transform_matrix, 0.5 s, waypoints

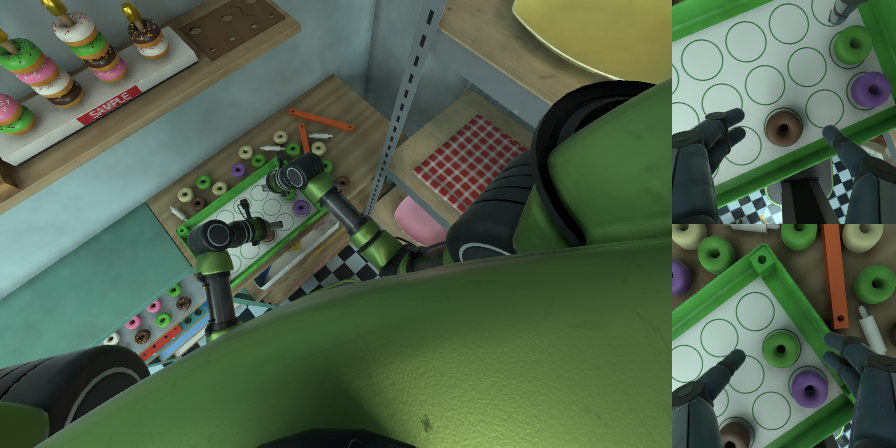R 515 -21 67, 35 -7 -93, -19 -98 0, 85, tips 0 -52 145, 12 51 146, -12 51 147. L 406 97 67, 34 -6 -94, -15 -99 1, 85, tips 0 52 146, 12 -51 146, -12 -50 147. Base. Camera 81 -19 848, 31 -12 -94, -37 -93 0
right matrix: 0.916 -0.192 0.352 0.515 -0.178 -0.981 -0.072 -0.021 0.359 0.003 -0.933 0.067; gripper: 0.085; thumb: 0.000 -0.052 0.145; index: 0.012 0.051 0.146; middle: -0.012 0.051 0.147
left matrix: 0.926 -0.153 0.345 0.406 -0.142 -0.988 -0.058 0.097 0.349 0.005 -0.937 0.067; gripper: 0.085; thumb: 0.000 0.052 0.146; index: 0.012 -0.051 0.146; middle: -0.012 -0.050 0.147
base: 0.000 0.000 0.000

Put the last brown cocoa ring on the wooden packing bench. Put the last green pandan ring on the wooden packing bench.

right matrix: 0.918 -0.176 0.355 0.516 -0.163 -0.984 -0.068 -0.017 0.362 0.004 -0.932 0.066; gripper: 0.086; middle: -0.012 0.052 0.147
left matrix: 0.919 -0.181 0.351 0.400 -0.169 -0.984 -0.063 0.095 0.356 -0.001 -0.934 0.067; gripper: 0.086; thumb: 0.000 0.052 0.145; index: 0.012 -0.050 0.146; middle: -0.012 -0.051 0.147
